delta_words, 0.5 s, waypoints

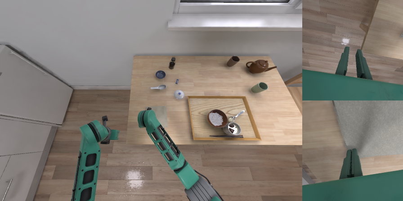R -21 745 98, 0 100 0, 99 0 15, 1. L -224 651 25, 0 100 0, 100 0 -6, 20. Base. Head 0 69. Camera 742, 0 93 36, 100 0 0

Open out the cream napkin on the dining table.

R right 13 up 33 away 14 tipnear 2 tipleft 1 open 3 L right 14 down 3 away 5
